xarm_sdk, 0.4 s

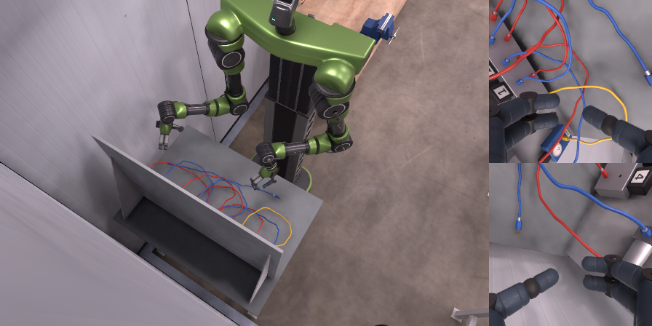R 409 -415 1090, 59 9 -81, 65 53 54, 24, tips 0 -21 130, 12 20 130, -12 20 131. L 325 86 1026, 56 -9 -82, -65 57 -50, 24, tips 0 21 129, 12 -20 131, -12 -20 130. Base. Camera 880 404 2692, -34 -25 -91, -53 85 -3
right.set_servo_cartesian([408.8, -415.1, 1089.8, 146.3, 14.6, 119.6])
right.set_gripper_position(165)
right.move_thumb(0.0, -21.3, 129.6)
right.move_index(11.5, 20.3, 130.5)
right.move_middle(-11.5, 20.3, 130.8)
left.set_servo_cartesian([325.1, 85.6, 1026.1, -148.7, 15.3, -122.2])
left.set_gripper_position(162)
left.move_thumb(0.0, 21.4, 129.4)
left.move_index(11.5, -19.7, 130.7)
left.move_middle(-11.5, -19.9, 130.2)
base.move(0.0, 0.0, 0.0)

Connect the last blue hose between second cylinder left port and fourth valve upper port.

right.set_servo_cartesian([395.4, -467.5, 1008.7, 152.7, 14.5, 101.7])
right.move_index(11.5, 20.0, 130.4)
right.move_middle(-11.5, 20.5, 130.9)
left.set_servo_cartesian([253.9, 114.4, 981.9, -153.3, 14.6, -108.3])
left.set_gripper_position(164)
left.move_thumb(0.0, 20.6, 129.3)
left.move_index(11.5, -20.2, 131.2)
left.move_middle(-11.5, -20.4, 130.3)
